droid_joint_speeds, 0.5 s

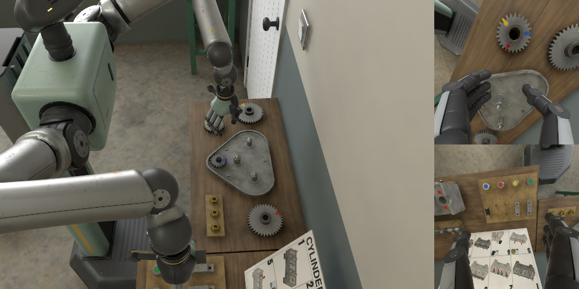R joints 12 127 -10 118 -75 34 25, 354 -501 284, 0 0 -100, 0 100 0, 126, tips 0 -75 145, 23 74 147, 0 74 147, -23 74 147. L joints 114 23 -122 112 -61 12 27, 473 101 104, 0 0 -100, 86 51 0, 55, tips 0 37 145, 23 -35 147, 0 -36 147, -23 -35 147. Torso joints 704. Base. Camera 432 -778 1093, 1 62 -78, 100 -2 -1

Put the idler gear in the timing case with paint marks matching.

[0.00, 0.00, 0.00, 0.00, 0.00, 0.00, 0.00, 0.00, 0.000, 0.000, 0.000, 0.000, 0.000, 0.000, 0.000, 0.000, 0.000, 0.000, 0.000, 0.000, 0.08, 0.17, -0.11, 0.18, 0.05, -0.05, -0.77, 0.56, 0.000, 0.000, 0.000, 0.000, 0.000, 0.000, 0.000, 0.000, 0.000, 0.000, 0.000, 0.000, 0.000, 0.000, 0.000, 0.000]
